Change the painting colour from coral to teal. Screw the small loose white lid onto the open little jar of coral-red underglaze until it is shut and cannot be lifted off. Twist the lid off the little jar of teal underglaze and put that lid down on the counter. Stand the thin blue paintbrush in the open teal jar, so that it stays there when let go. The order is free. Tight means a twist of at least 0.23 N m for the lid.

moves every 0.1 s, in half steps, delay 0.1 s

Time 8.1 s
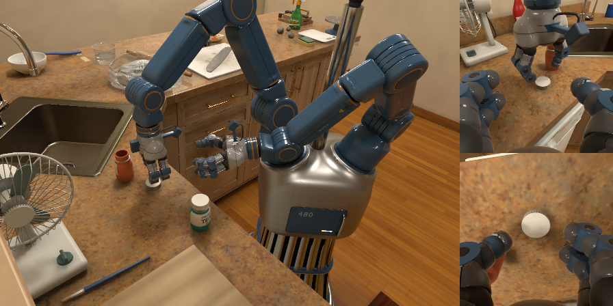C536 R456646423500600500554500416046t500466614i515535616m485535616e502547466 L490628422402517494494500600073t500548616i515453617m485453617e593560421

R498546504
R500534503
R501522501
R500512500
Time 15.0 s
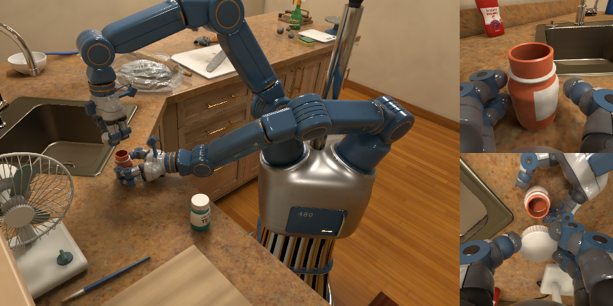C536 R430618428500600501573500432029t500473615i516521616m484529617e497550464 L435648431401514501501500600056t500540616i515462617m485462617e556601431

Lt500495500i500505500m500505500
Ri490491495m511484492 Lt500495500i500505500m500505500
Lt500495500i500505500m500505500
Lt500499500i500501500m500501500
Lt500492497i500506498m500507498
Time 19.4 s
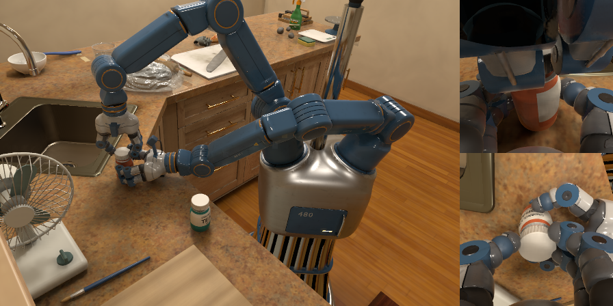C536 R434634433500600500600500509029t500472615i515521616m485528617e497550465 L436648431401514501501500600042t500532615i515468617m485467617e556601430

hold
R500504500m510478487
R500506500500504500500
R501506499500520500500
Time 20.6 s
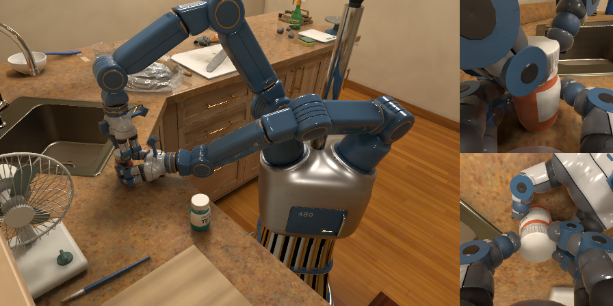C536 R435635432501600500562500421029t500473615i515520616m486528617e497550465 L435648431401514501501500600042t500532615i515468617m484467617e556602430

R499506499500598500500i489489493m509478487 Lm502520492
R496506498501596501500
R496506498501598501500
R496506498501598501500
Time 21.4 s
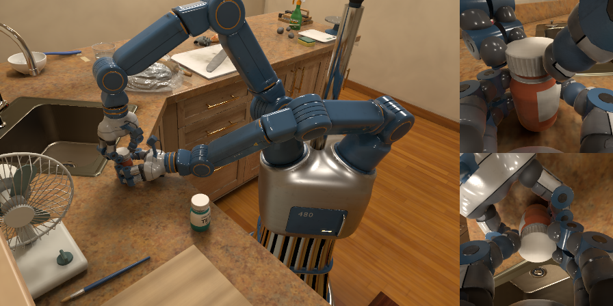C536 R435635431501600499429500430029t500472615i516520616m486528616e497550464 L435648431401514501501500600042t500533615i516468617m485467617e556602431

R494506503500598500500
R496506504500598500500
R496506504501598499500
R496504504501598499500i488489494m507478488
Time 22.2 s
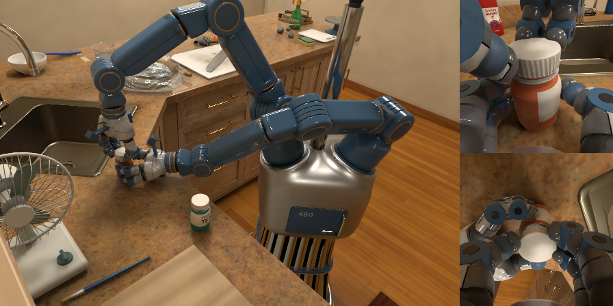C536 R433635431500600500427501568029t500472615i516520616m486528616e497550462 L436648432401514501501500600042t500533615i516469617m485467617e556601431

R500506506501574499500
R500506506501564499500
R501506504500556500500
R501506504500552500500
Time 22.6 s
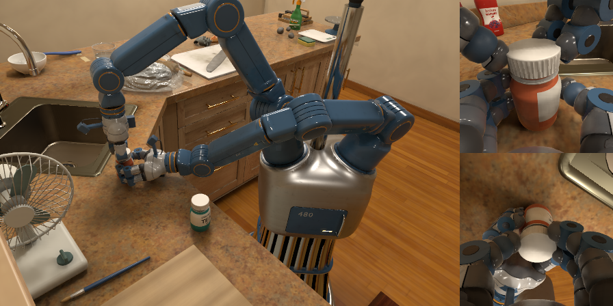C536 R433635431500600500466500594029t500472615i516520616m487528616e497550461 L436648432401514501501500600042t500533615i516469617m485467617e556601431

R501506504501548499500
R503506503501546499500m504478488
R503506503500544500500 Li496519492
R503506503500542500500
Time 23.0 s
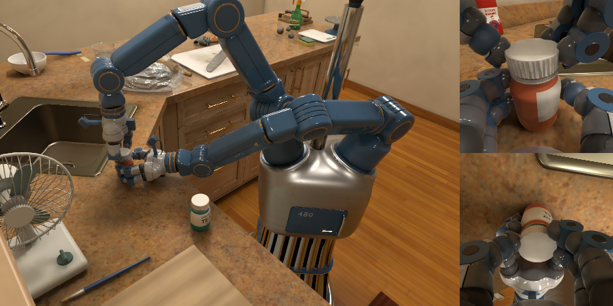C536 R433635432500600500504500600029t500472615i517519616m490529616e497550461 L436648432401514502502500600042t500532615i516469617m485467617e556602430

R500506503500540497500i487491495m501477488
R501506501500538497500
R501506501500530500500
R504506502500516500500i487494496m499477488
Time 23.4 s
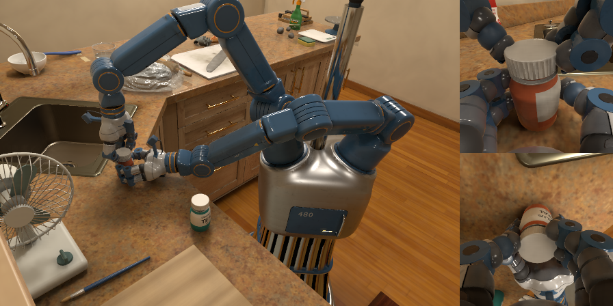C536 R432636432500600500528500596028t500473615i517517615m490529616e497550461 L436648432401514502502500600042t500532615i516468617m485467617e556602430

hold
Ri488496497m497477488
hold
R503504500500508500500
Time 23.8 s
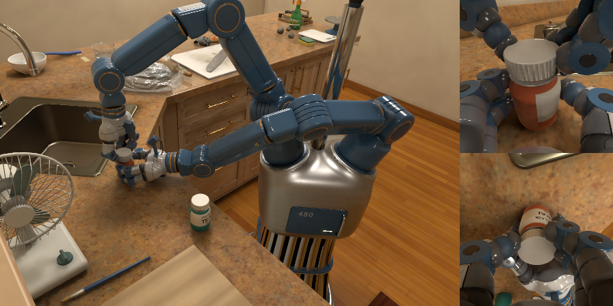C536 R433636432500600500534500594027t500473615i516516615m490529616e497550461 L436648432401514502502500600042t500532615i516468617m485467617e556601430

R503504500499516499500
R503504500499522499500i490497498m498477488
R503504500501526499500
R506504500501526499500t501520488i493498499m497476487
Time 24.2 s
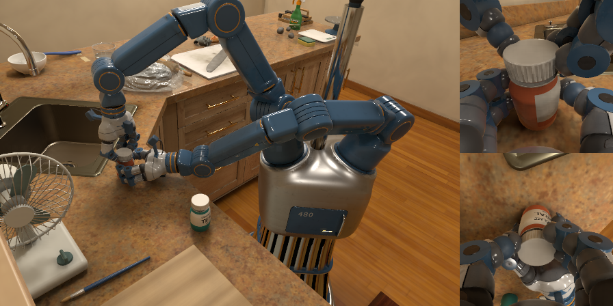C536 R432636432500600500541500591025t500474615i514515614m489529616e497550461 L436648432401513502502500600042t500532615i516468617m485467617e556601430

R504504502499524499500
R503504500499520499500 Lt500479490m502522490
R503504500t501520489i494499500m495475487
hold
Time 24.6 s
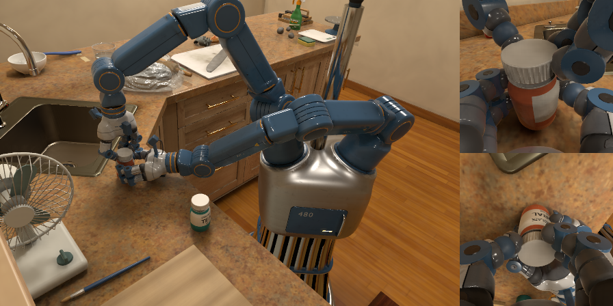C536 R433636432500600500555500584025t500474614i514514614m490529616e497550460 L436648432401513503503500600042t500531614i516467617m485465618e556601430

Rt501520489m493474487 Lt500480492i496521491m501523490
hold
R500500500500500500500 L500500500500500500500
Rt501520489i495500500m493474487
hold
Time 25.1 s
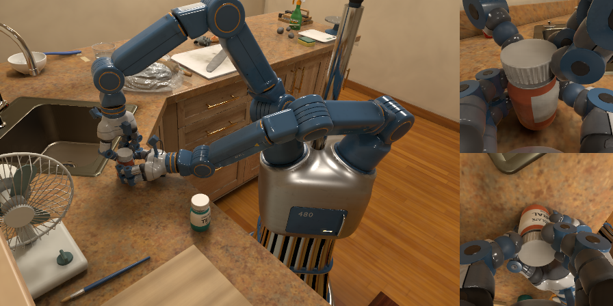C536 R433636433501600500554500584024t500475614i514514615m489530616e497550461 L436648432401513503504500600042t500531614i516467617m485465618e557602429

Rt501519488i497499499m493474486
hold
hold
R500498500500500500500t501519489i499498500 L501500501500500500500
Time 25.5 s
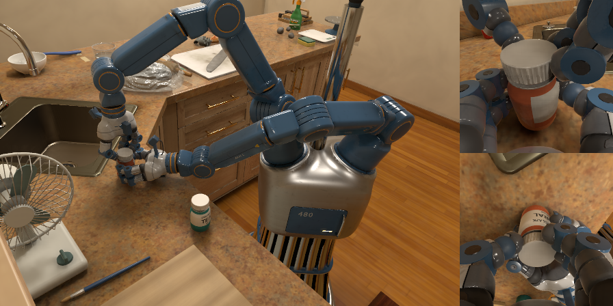C536 R433636433501600500554499584024t500475614i513515615m485529616e497550461 L436648432401513504504500600041t500530614i516467617m485466618e557602429

hold
Rt501518490i501498500
hold
R500500500499504501500t501512494m498481492 L497500500t500488496i498515495m501516494
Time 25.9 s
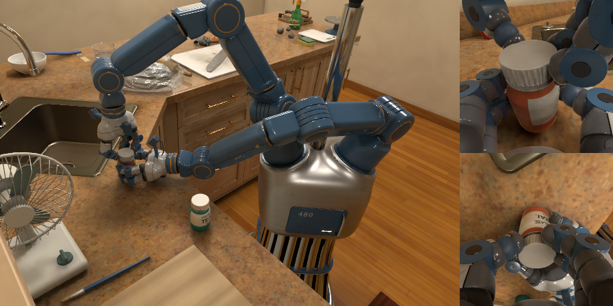C536 R433636433501600501553499585023t500476614i513515615m483530616e497550460 L436648432401513505505500600041t500530614i516467617m485466618e557602428

R501502499499506501500t500503499i499500500m500495499 L496502498500494500500t500497499i499504499m500504499
R501504499499508501500t500499500i499501500m500500501 L494502497500492497500t500501500i500499500m500499500
R501504499t500499500i499502500m500501500 L494502497500494497500t500501500
R501504499500504500500t500499499i499503500m499501500 Lt500502500i500498500m500498500
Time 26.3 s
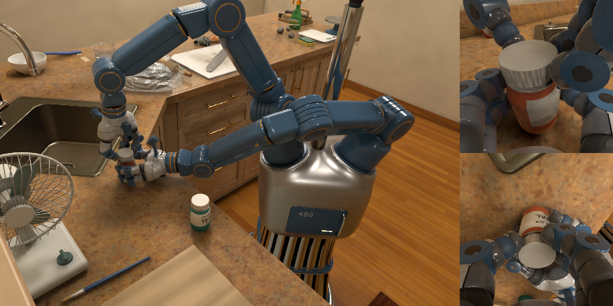C536 R433636433500600500555500583026t500474615i513515615m484531617e498550461 L436648432401514502502500600044t500532614i516466617m485465618e556602429

Rt500498499i499504500m499502499 L499500499t500502500i499498500m500497500
R501502501t500493500i500513501m500507500 Lt500508501i499493500m500493500
Rt500485501i501521502m501513500 Lt500515501i499488500m500489500
Ri502519502m501511501 Li500489500
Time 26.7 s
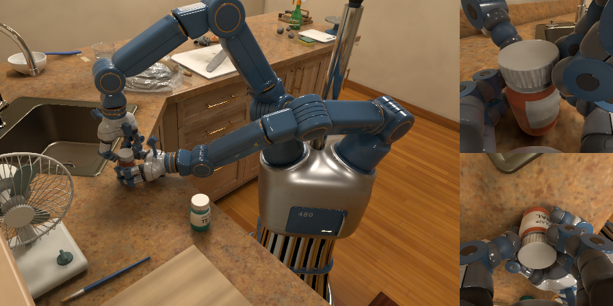C536 R433636432500600500556500583035t500470614i513521616m483535616e498550461 L435648431401514501501500600052t500536615i515463618m485461618e556602430

Rt500492501m501506501 Li500492500
Rm501500501 Lt500505500
Ri501504500m501497500 Lm500498499
Rm500496500
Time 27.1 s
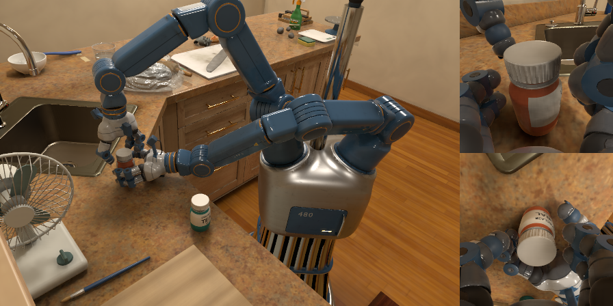C536 R433636432500600500556500583056t500460615i514537617m484542618e498550461 L435648431401514501501500600072t500548616i515454618m485453618e556601430

Rm500497500
hold
hold
R500498500 L503498500
L507496499
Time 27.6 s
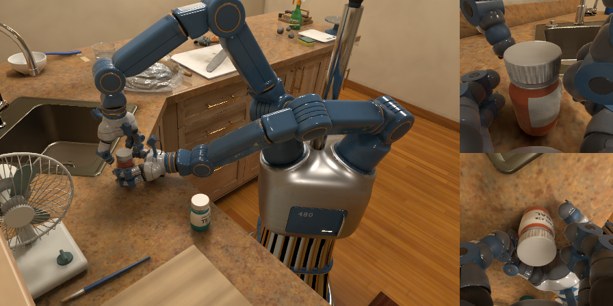C536 R433636432500600500556500583056t500460615i515538617m485539618e498550461 L436648431401514501501500600073t500549616i515453618m485452617e556601430

L516492499
L533486500
R499494501 L548478500500498500500
R497484500 L560466495
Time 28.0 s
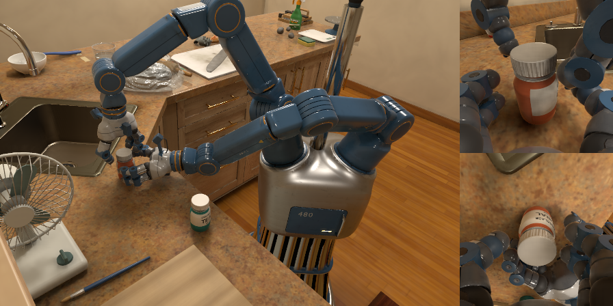C536 R433636432500600500556500583056t500460615i515538617m485539618e498550461 L441646431401514501501500600074t500549616i515453618m485452617e558597429

R496472498500498500500 L566454489500496500500
R500460494500494500500 L563442481500492500500
R512454486500486500500 L561436475500490500500e548420505
R530458473500476500500 L563436468500488500500e551424508
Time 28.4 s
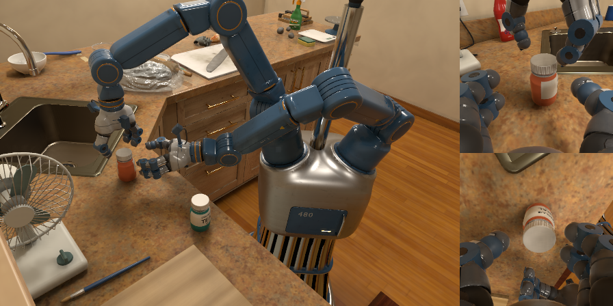C536 R433629431500600500554500584056t500460615i515538617m485539618e499549462 L455635428401514496496500600074t500549616i515453618m485452617e567582426

R550470460500464500500 L566446462499486499500e555434504
R569482448500454500500 L572464454499486499500
R581488443500450500500 L579478450500486500500
R584490441500448500500 L582490448500486500500
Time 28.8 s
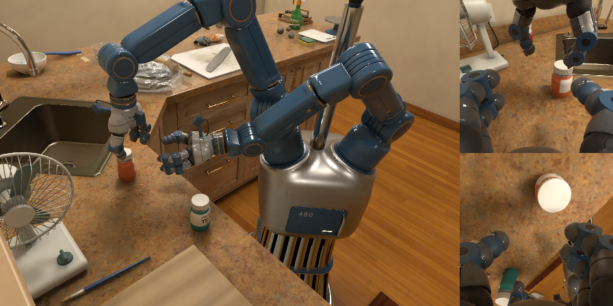C536 R445623422500600500527500596056t500460615i515538617m485539618e504546465 L470625419402514486486500599074t500549616i515453618m485452617e579567426

R585490439499446499500 L585498445500486500500
R585490439499446499500 L586500444500486500500e553474487
R585490442500448500500 L586500446500486500500e553476490
R585490442500448500500 L583504449500486500500e550482487
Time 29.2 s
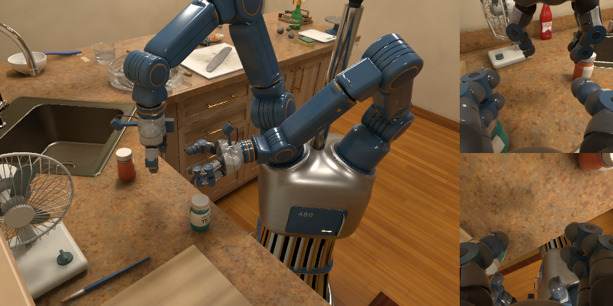C536 R464621408500600500486500599056t500460615i515538617m485539618e508544468 L489625407404514476476500597074t500549616i515453618m485452617e592560423

R584490441500448500500 L576514453500488500500e542492484
R582492442501448499500 L563532459500492500500e522506477
R578492446500452497500 L548550467500494500500e504522469
R566492454499460499500 L532562479500496500500e489534467
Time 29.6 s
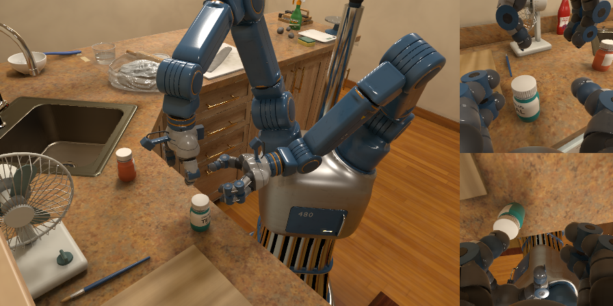C536 R482619396500600500449500586056t500460615i515538617m485539618e509544466 L504630398406514468468500595074t500549616i515453618m485452617e600559419

R547494466500470500500 L519562488
R528496480500480500500 L509546495
R515498489499490499500 L504528496
L503512500
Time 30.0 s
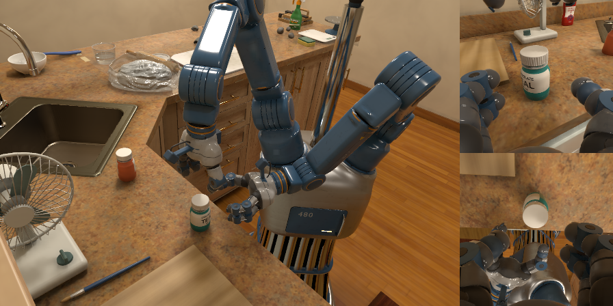C536 R491618389500600500432500574056t500460615i515538617m485539618e509544462 L508641395407514467467500594074t500549616i515453618m485452617e598566412

hold
hold
R499506501t500501500i500499500m500499500 L493502498t500498500i500501500m500501500
R500516500t500502500m500498500 L485506495t500499500
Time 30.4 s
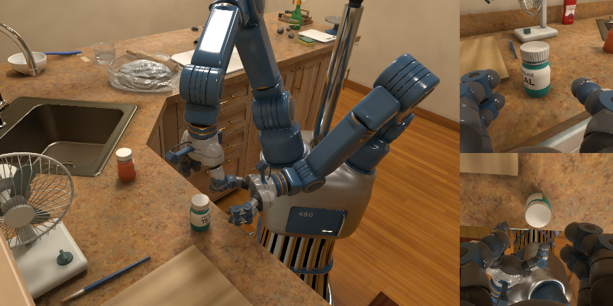C536 R492618389501600500432500573056t500460615i515538617m485539618e509544462 L508642395407514467467500594074t500549616i515453618m485452617e597567412

R500528500t500504499i500496499m500496499 L474512492t500493500i500505500m500506500
R497540500t500501500i500499500m500499500 L462516488t500498500i500502500m500503500
R497550500 L455518486t500496500i500503500m500504500
R499552499t500499501 L454520485t500488498i500510498m500510499
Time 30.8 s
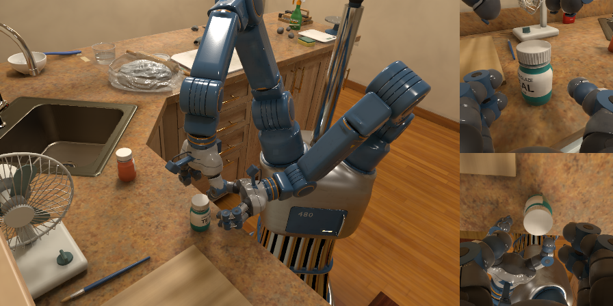C536 R491626389501600500432500573051t500462615i515537617m485536617e508544460 L502645393407514467467500594067t500545616i515456618m485455617e593571410

R500546500i500501500m500501500 L460516485t500500501i500501500m500501500
R500534500 L469510490t500502500
R501520501 L482504495
R501512501 L490500498t500503500e488504505
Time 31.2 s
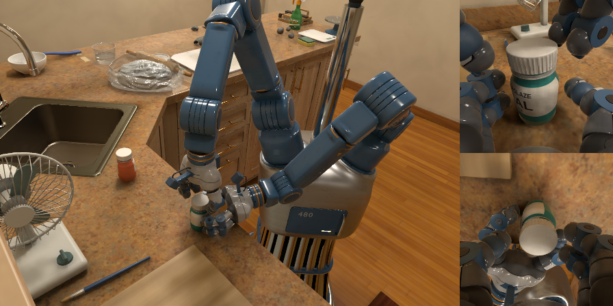C536 R491635388501600500432500573053t500461616i515537617m485537617e507546456 L494648390407514467467500594062t500542616i515458617m485458617e588576409

hold
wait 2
L500500500
Rt500503500i500498500m500497500 L500500500t500497500i500503500m500503500
Rt500505500i500495500m500495500 Lt500495500i500505500m500505500
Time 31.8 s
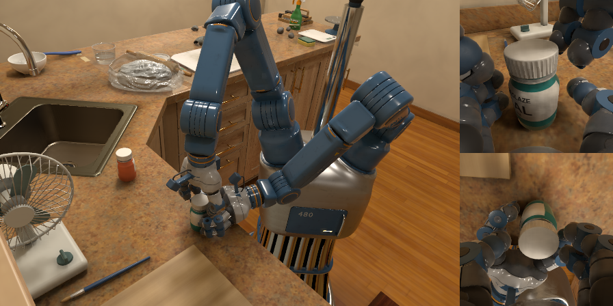C536 R491636389501600500432500573053t500461616i515538617m485537617e507546456 L493648390407514467467500594065t500544616i515457618m485457617e587577410

Rt500505500
Rt500505500i500495500m500495500 Lt500495500i500505500m500505500
Rt500505500i500495500m500495500 Lt500495500i500505500m500505500
Rt500505500m500495500 Lt500495500i500505500m500505500
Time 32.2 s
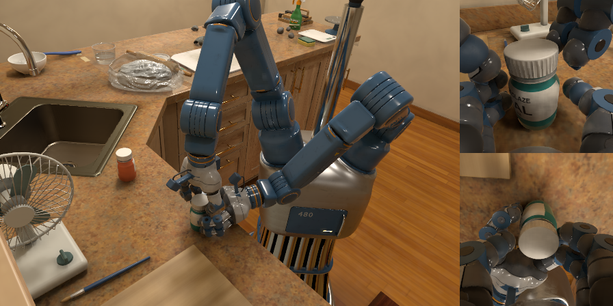C536 R491636389501600500432500573043t500467616i515533617m485532617e507546456 L493648390407514467467500594055t500539616i515462618m485462617e587577410

Rt500505500i500495500m500495500 Lt500495500i500505500m500505500
Rt500505500i500496500m500495500 Lt500495500i500506500m500505500
Rt500505500i501500500m500495500 Lt500495500i500506500m500499500
Rt500501500i500499500m500499500 Lt500496499i500504499m500503499
Rt500509496i500492497m500493497 Lt500487495i500511496m500511497
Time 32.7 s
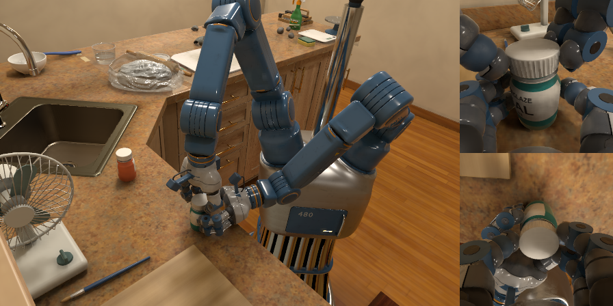C536 R491636389501600500432500573034t500472617i515530618m485528618e507546456 L493648389407514467467500594045t500534616i515467618m485465617e587577410

Rt500518490i500484493m500486493 Lt500479489i500518492m500519493
Rt500524485i500479490m500480490 Lt500477488i500520491m500520492
Rt500522486 Lt500477488i499521491m500520492
Ri498481491m502482491
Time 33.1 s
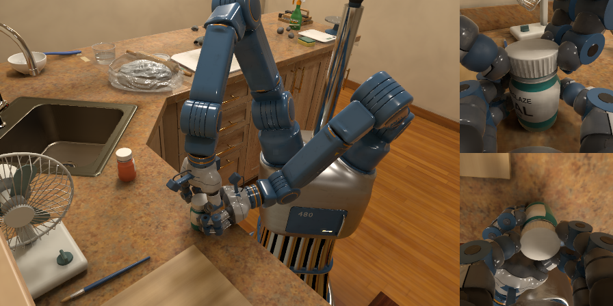C536 R491636388501600500432500573030t500474615i516528617m484526617e507546455 L493648390407514467467500594042t500532615i516468617m485467617e587577410

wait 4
R499496501
hold
R499496501t500521488i496481491m503482491
L501500499501498501500
hold
R500496503500498500500
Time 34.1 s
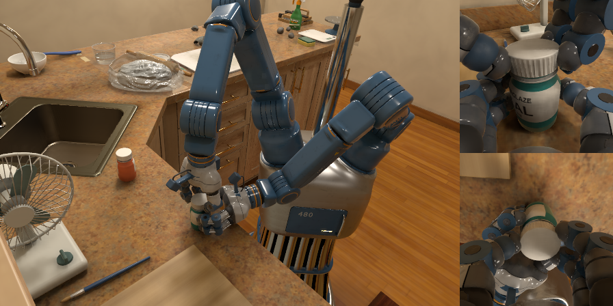C536 R491636388501600500432501573030t500474615i516528617m484526617e507546456 L492648390407514467467500594042t500532615i516468617m485467617e587577410

R500498503500482500500
R500500503500464500500
R500502503500450500500m505483491
R500500503500442500500
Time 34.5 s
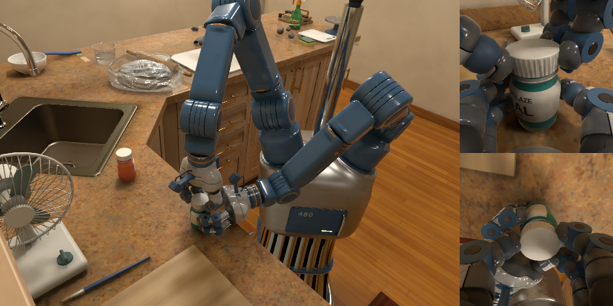C536 R491636389501600500420501560029t500474615i513528617m481524616e507546456 L493648389407514467466500594042t500532615i516469617m485468616e586577410

R500498503500434500500i501480491m509485492 Li498519492m500519493
R500498503500434500500 Li498517493m500517494
R500498503500456500500i504479491m513486493
hold
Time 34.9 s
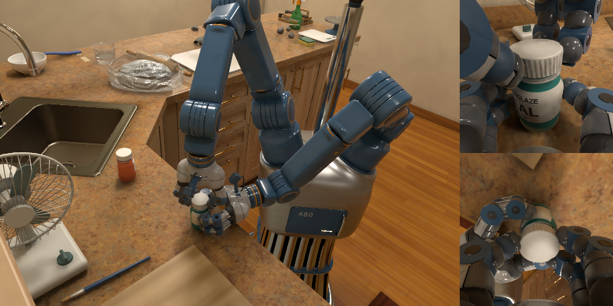C536 R491636389501600500403501524029t500474615i510529617m478523615e507546456 L493648389407514465465500594041t500534616i515470616m485470615e586576410

L501500501
hold
R500498500500490500500i498481490
R500498500500456500500
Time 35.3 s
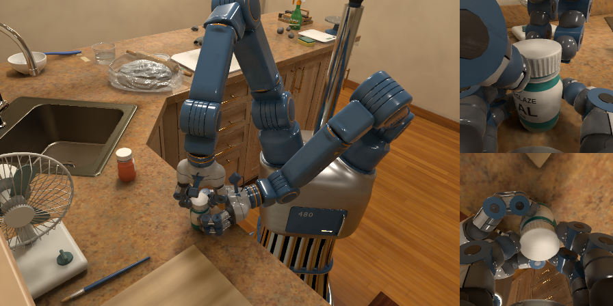C536 R491636389501600500402501517029t500474615i516527617m483524617e507546456 L493648389407514466466500594042t500534616i515470616m484469616e586577410

R500498500499420501500
R500498503499402501500
R500498503499398499500
R499496501499400499500i495481491m508484491
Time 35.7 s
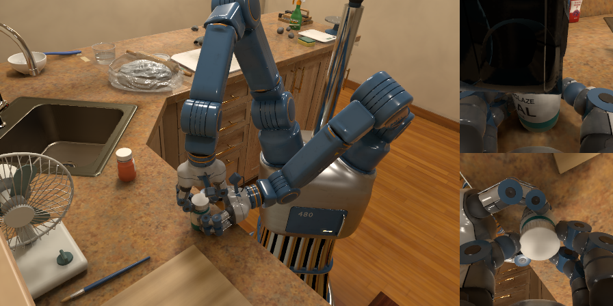C536 R491636389500600500406500467029t500474615i516527617m483524617e507546456 L493648389407514466466500594042t500533616i515469616m484469616e587577410

R497496500499400501500
R500498500499398501500
R500496500500398500500
R497496500500400500500
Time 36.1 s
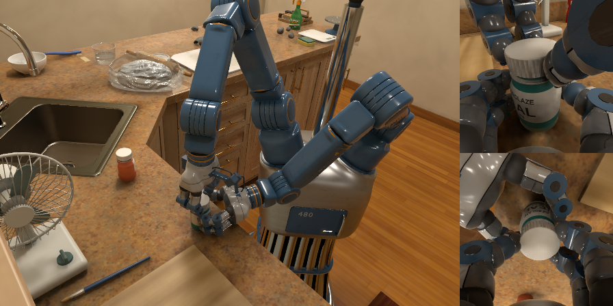C536 R491636390501600500455500411029t500474615i516527617m483525617e506546457 L493648389407514467466500594042t500533615i515469617m484469616e587577410

R497498500499400499500
R500496500499400499500i494481490m509483491
R500496500499400501500
R499496499499400501500
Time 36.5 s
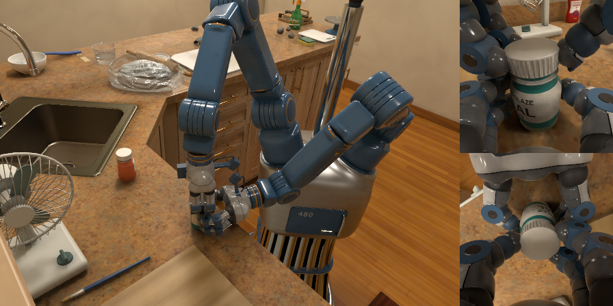C536 R491636390501600500528500404029t500474615i516527617m483525617e506546457 L493648389407514467466500594042t500533615i515469617m484469616e587577410

R500496500500400500500
R500496500500398500500 Li499519493m502518494
R500496500499398499500
R500496500499400499500i493481490m510483490
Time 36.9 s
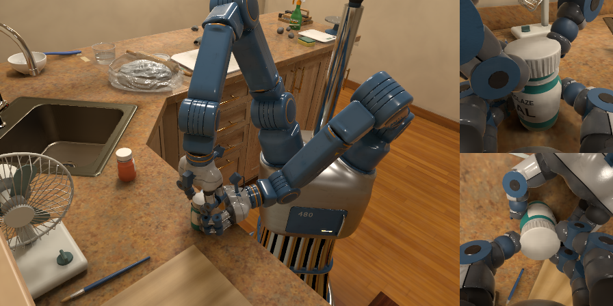C536 R490635389500600500587500451029t500474615i516528617m484525617e506546456 L493648390407514467466500594042t500533615i515469616m485468616e587577410

R500496500500400500500
R501496499499400501500
R501496499500400500500
R500496500500400500500
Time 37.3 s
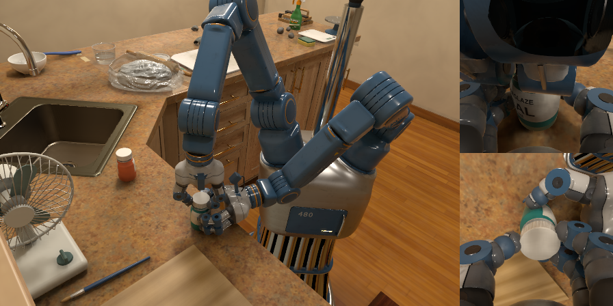C536 R490635389500600500597500524029t500474615i516528617m484525617e505546456 L493648390407514467466500594042t500533615i516469617m485468617e587577410

R500498500499400499500
R501496499499400499500
R503496500499404501500
R501500501499434501500m511483490e485506508
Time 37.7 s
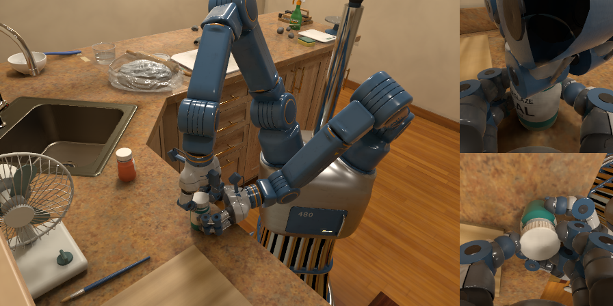C536 R491635388501600500554499584029t500474615i516527617m484525617e505547456 L493648390407514467466500594042t500533615i516469617m485468617e586577410

R501502501500466500500e473514508
R499504501501478499500e464518511
R499500501500482500500e461520514
hold
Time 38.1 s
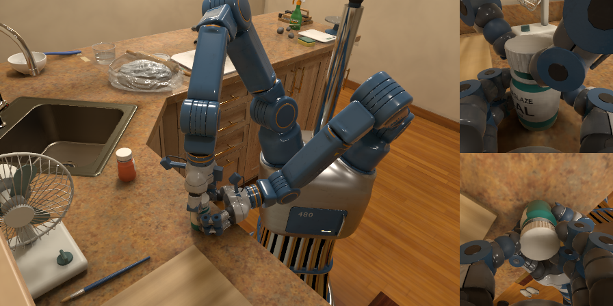C536 R491635388501600500521499598029t500474615i516527617m484525617e500549458 L493648390407514467466500594042t500533615i516469617m485468617e587577410

Ri492481490m512483490
R501498501500500500500
R500498500
hold
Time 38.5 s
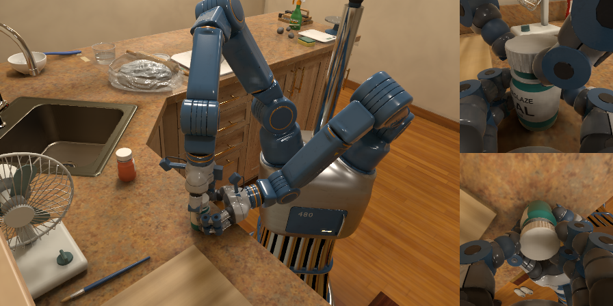C536 R491635388501600500517500599029t500474615i516527617m484525617e497550459 L493648390407514467466500594042t500533615i516469617m485468617e587577410

R500496500
R501494501
R501486501e501498507
R499480501
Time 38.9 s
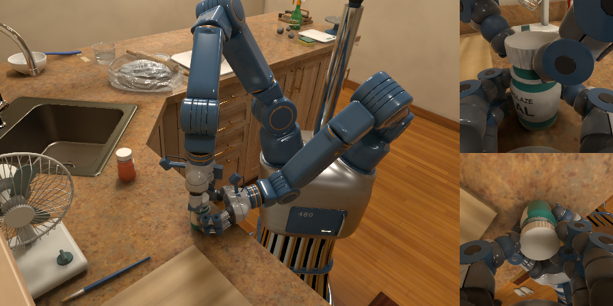C536 R491634388501600500517500599029t500474615i516527617m484525617e498550459 L493648389407514467466500594042t500533615i516469617m485468617e587577410

R491478505500508500500i491481489m512483490
R485478508500516500500
R472486514500530500500
R456500523500546500500
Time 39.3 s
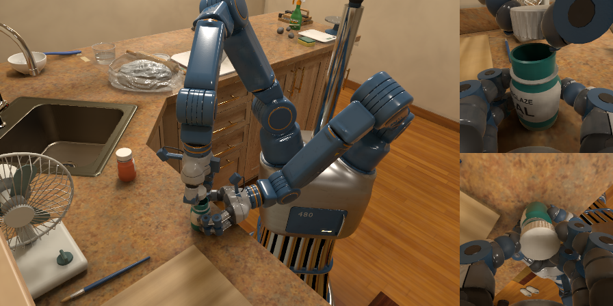C536 R487629390500600500529500596029t500474615i516527616m484525617e500548462 L493648389407514467466500594042t500532615i516469617m485468617e587577410

R439518531500562500500
R429530535500572500500
R423538537501576501500 Li497519492m501519492
R424540539501576501500
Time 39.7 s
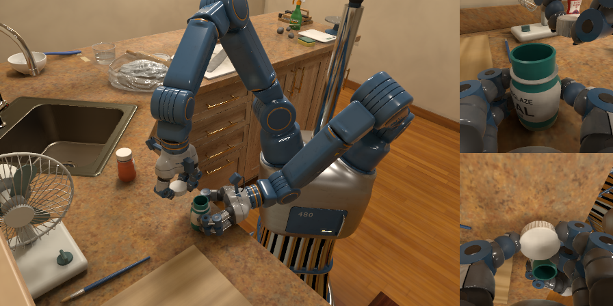C536 R475634396500600500568500573029t500474615i516527616m484525617e500548463 L493648389407514467466500594042t500532615i516469617m485468617e587577410

R433542533500568500500i490481490m513483490
R445544528500556500500
R462548518500538503500
R478548512500524503500
